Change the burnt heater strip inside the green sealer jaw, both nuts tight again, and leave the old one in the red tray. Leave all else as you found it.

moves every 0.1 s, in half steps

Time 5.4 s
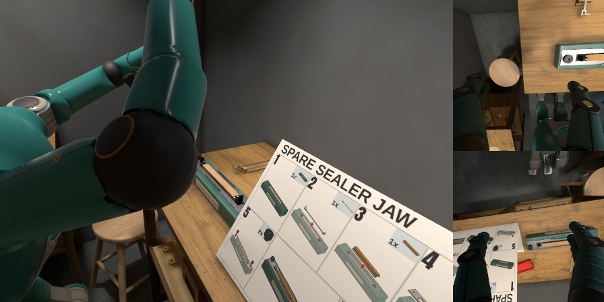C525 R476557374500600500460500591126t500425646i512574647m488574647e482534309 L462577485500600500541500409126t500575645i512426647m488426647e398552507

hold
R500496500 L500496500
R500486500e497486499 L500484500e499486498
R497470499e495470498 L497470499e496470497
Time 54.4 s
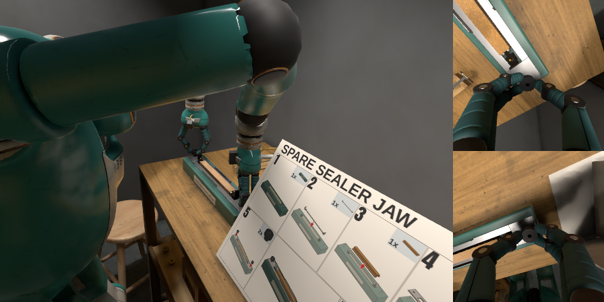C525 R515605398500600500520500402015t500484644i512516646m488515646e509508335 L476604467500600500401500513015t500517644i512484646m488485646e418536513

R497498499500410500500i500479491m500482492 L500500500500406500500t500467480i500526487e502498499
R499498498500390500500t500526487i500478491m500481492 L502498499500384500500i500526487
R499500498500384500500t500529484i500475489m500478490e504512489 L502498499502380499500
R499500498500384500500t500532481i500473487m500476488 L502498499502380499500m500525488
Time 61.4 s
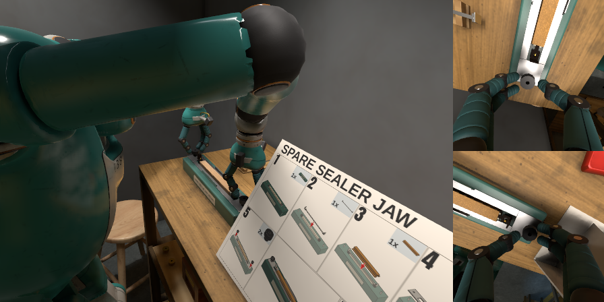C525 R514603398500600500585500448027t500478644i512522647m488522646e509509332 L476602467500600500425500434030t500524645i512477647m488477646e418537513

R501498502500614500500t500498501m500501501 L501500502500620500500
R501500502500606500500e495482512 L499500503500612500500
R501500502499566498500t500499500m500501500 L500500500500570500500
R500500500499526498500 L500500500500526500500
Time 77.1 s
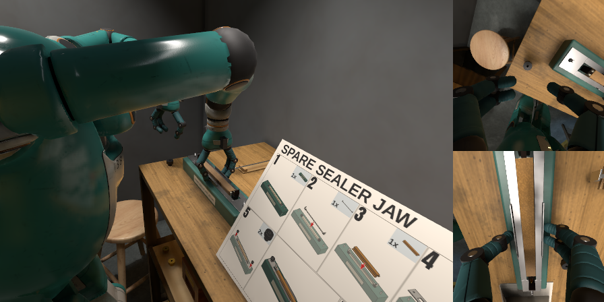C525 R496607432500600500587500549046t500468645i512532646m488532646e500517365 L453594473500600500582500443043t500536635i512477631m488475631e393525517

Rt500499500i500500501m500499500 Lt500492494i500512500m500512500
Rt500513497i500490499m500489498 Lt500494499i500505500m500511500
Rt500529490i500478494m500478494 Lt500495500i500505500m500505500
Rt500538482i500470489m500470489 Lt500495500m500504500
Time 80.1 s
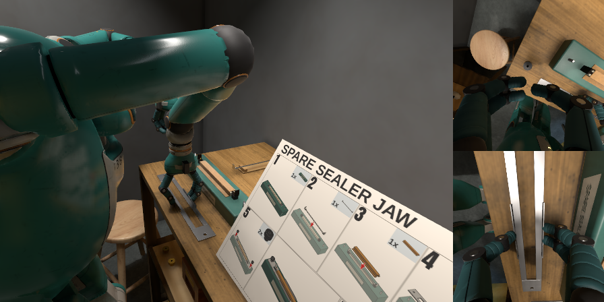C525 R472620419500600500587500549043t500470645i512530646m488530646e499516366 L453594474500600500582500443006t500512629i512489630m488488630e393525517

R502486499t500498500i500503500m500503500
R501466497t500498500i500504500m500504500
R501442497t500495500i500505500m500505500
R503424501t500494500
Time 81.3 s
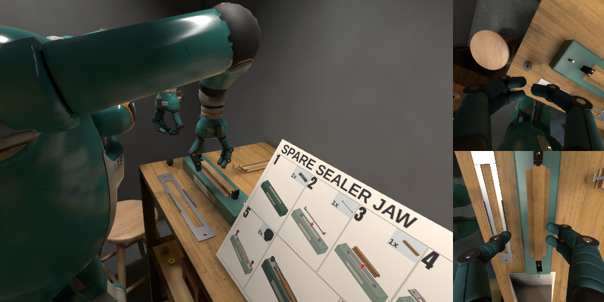C525 R493598430500600500587500549057t500463645i512536646m488536646e500510362 L453594474500600500582500443006t500512629i512489630m488488630e393525517

R522510514
R510506506
R504504503
hold
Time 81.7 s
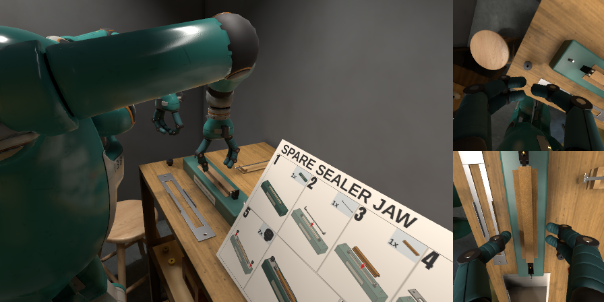C525 R496599432500600500587500549057t500463645i512536646m488536646e500512363 L453594473500600500582500443006t500512629i512489630m488488630e393525517

hold
hold
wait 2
R500508500t500508500i500492500m500492500
R499518498t500512500i500488500m500488500
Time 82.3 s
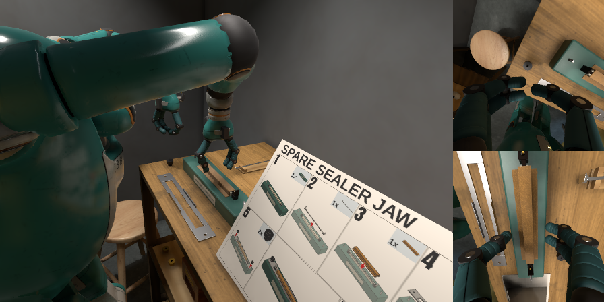C525 R496600432500600500587500549055t500464645i512536647m488536646e500512363 L453594473500600500582500443006t500512629i512489630m488488630e393525517

R497528499i500488500m500488500
R498532501t500504500i500497500m500497500
R500530500t500516496i500488497m500488497
R500522500t500503499i500497499m500497499
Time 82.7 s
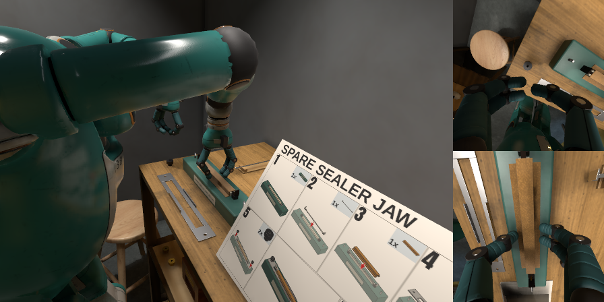C525 R496607432500600500587500549026t500479644i512523646m488522646e500516364 L453594473500600500582500443006t500512629i512489630m488488630e393525517

Rt500517494i500486496m500486496
Rt500495502i500502501m500502501
Ri500503502m500503502
R500500500t500491504i500506503m500506503
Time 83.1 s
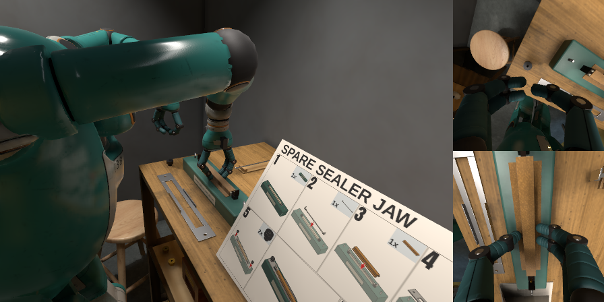C525 R496607432500600500587500549025t500478645i512521646m488521646e500517365 L453594473500600500582500443006t500512629i512489630m488488630e393525517

Rt500500502i500498501m500499501
Rt500509501i500496501m500496501
Rt500506500i500495500m500495500
Rt500506500i500495500m500495500
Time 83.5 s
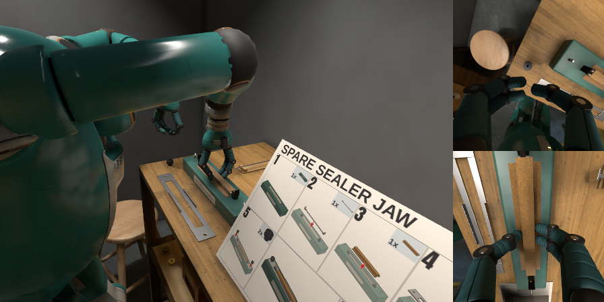C525 R496607432500600500587500549019t500482646i512518647m488518647e500517365 L453594473500600500582500443006t500512629i512489630m488488630e393525517

Rt500501499i500494500m500494500
Rt500503499i500499500m500499500
Rt500517493i500489496m500489496
Rt500530484i500480490m500480490
Rt500539475i500472485m500472485
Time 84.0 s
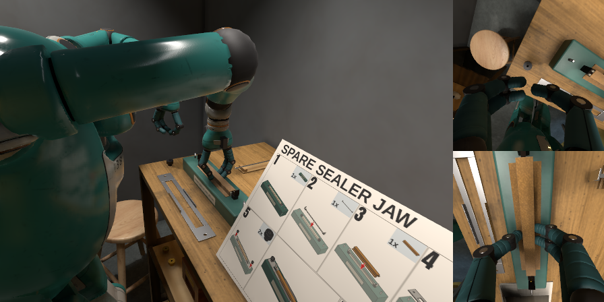C525 R496607432500600500587500549016t500482646i512515646m488515646e500517365 L453594473500600500582500443006t500512629i512489630m488488630e393525517

hold
Ri500474487m500474487
R500498500i500475488m500475488
R499490498
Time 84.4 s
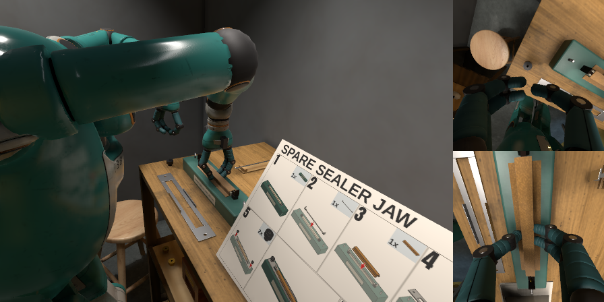C525 R496607432500600500587500549015t500482646i512514645m488514645e500517365 L453594473500600500582500443006t500512629i512489630m488488630e393525517

R499476498
R497464495e496472493
R493460477e503462479
R487460455e510456462
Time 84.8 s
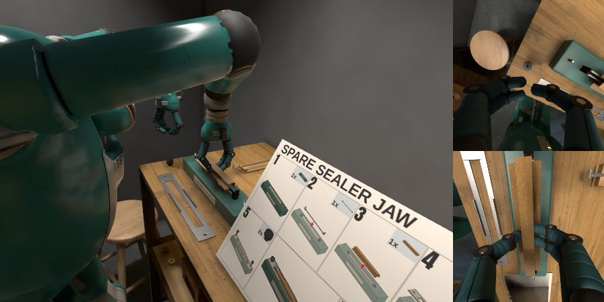C525 R495599429501600500587499549015t500482646i512514645m488514645e500511362 L453593474500600500582500443006t500512629i512489630m488488630e393525517

R477468431e517454443
R473468413e515450430 L502500499500502500500
R468474402e512454425 L509500491500514500500
R465478401e508458425 L519500480500528500500
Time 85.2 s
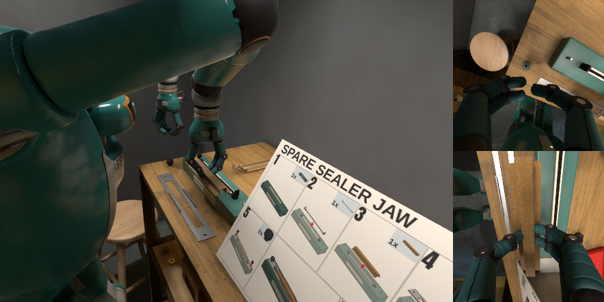C525 R488593410501600500587499549013t500484645i512514645m488514645e503501347 L454594472500600500578500437006t500512629i512489630m488488630e394526517

R463480402e505462424 L538502464500552500500e564528498
R465476406e499464425 L555502449500574500500
R470480417e497472435 L564502440500586500500
R477484435e494478447 L566502434502590499500
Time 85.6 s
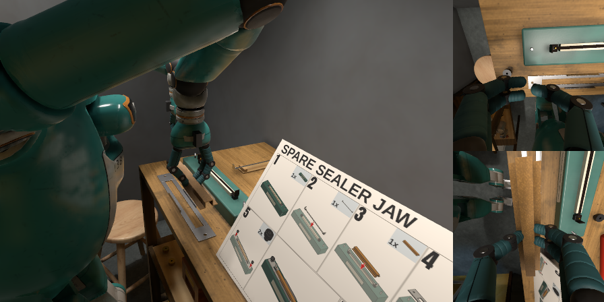C525 R481589391501600501587499549013t500485645i512514645m488514645e503493331 L466594461500600500533500406006t500512629i512489630m488488630e411534515

R485492460 L563504434500592500500
R494494483 L564500435499594498500
L562504436500594500500
L565504437500594500500
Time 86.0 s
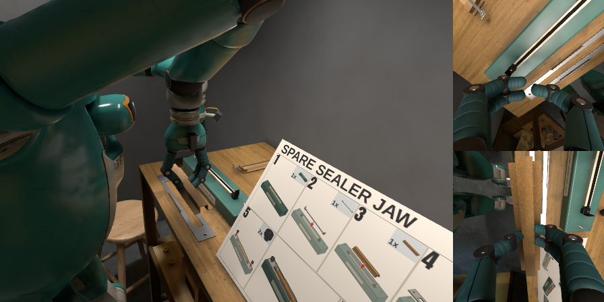C525 R480588387500600500587500549013t500485645i512514645m488514645e503491327 L480595447499600500464500407006t500512629i512489630m488488630e431540506

L564506440499588498500
L559512442499578498500
L551520453499564498500
L544526463500552500500
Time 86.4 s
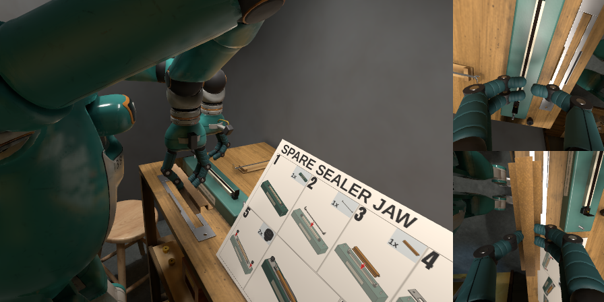C525 R480588387500600500587500549013t500485645i512514645m488514645e503491327 L491597436500600500424500435006t500512629i512489630m488488630e446543496

L532522475500536500500
L522514485499522498500
L510506493
hold
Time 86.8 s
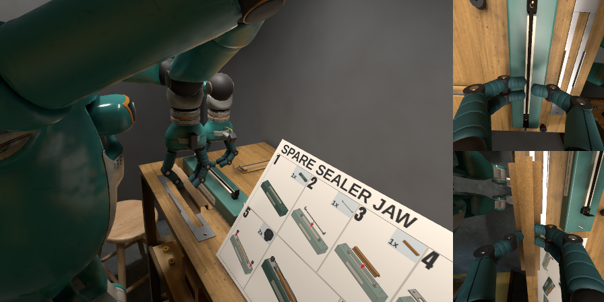C525 R480588387500600500587500549013t500485645i512514645m488514645e503491327 L496601432500600500413500451006t500512629i512489630m488488630e450544491

hold
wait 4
L500510500
L501520502
L503528501
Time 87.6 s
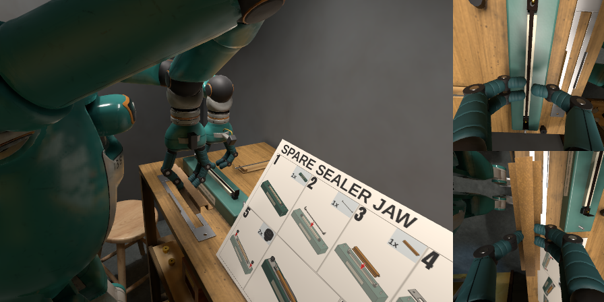C525 R480588387500600500587500549013t500485645i512514645m488514645e503491327 L496603432500600500413500451006t500512629i512489630m488488630e450545491

L503530501
L500526500
L500520500
L500514500
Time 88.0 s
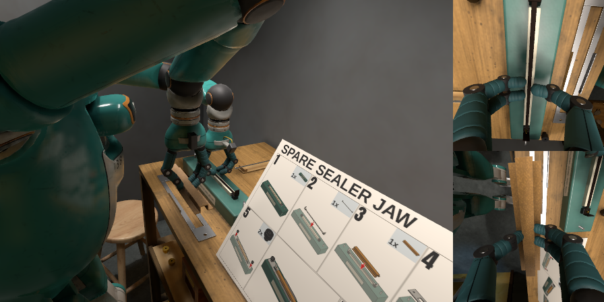C525 R480588387500600500587500549013t500485645i512514645m488514645e503491327 L496608432500600500413500451006t500512629i512489630m488488630e450548491

L500508500
hold
hold
Lt500495500i500504500m500504500
hold
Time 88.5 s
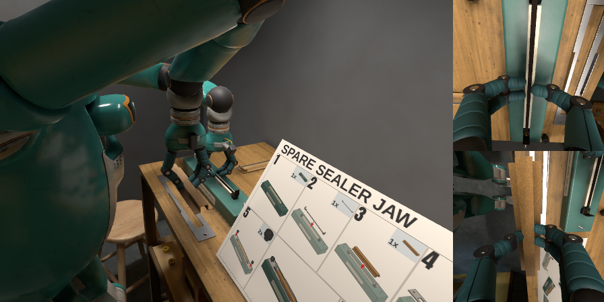C525 R480588387500600500587500549013t500485645i512514645m488514645e503491327 L496609432500600500413500451005t500512629i512489630m488489630e449549491

Li500505500m500505500
Lt500501500i500505500m500505500
L501502502t500500499i500501500m500501500
Lt500498498i500501499m500501499
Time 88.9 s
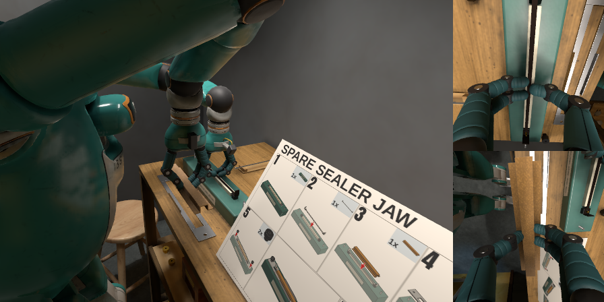C525 R480588387500600500587500549013t500485645i512514645m488514645e503491327 L496609432500600500413500451000t500510630i512493631m488493631e449549491

L500500500t500495497i500502498m500501498
L500496500i500502498
L500490500i500503498m500503498
L500482500
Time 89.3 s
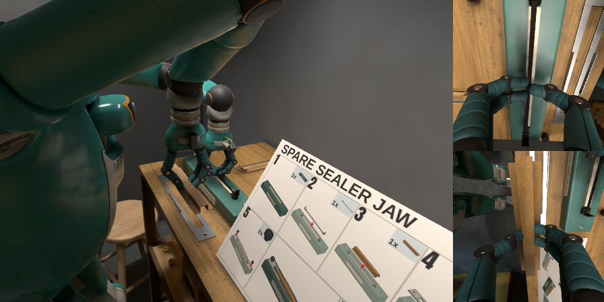C525 R480588387500600500587500549013t500485645i512514645m488514645e503491327 L496608432500600500413500451000t500510629i512492631m488492630e449548491

L502472499
L506462499
L529462499
L557474499
